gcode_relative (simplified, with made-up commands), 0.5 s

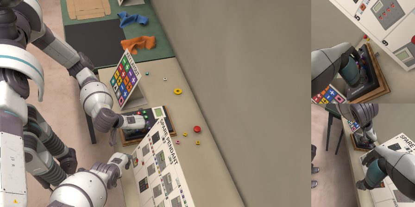R 309 -293 877, 4 5 -100, 58 81 6, 70, tips 21 13 153, 30 103 155, 6 104 155. L 441 -44 827, 16 35 -92, -98 -3 -18, 6, tips 25 -38 134, 27 -72 135, 9 -56 78. Base. Camera 275 -1005 2094, 17 65 -74, 97 -24 1

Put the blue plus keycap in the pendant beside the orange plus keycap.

T2 G91 G1 X3.0 Y0.6 Z13.7 A-3.3 B-0.6 C-0.1 S13.7
T2 M100 (thumb) -0.8 3.8 0.1
T2 M100 (index) -1.1 -9.7 -0.1
T2 M100 (middle) 0.0 2.2 9.4
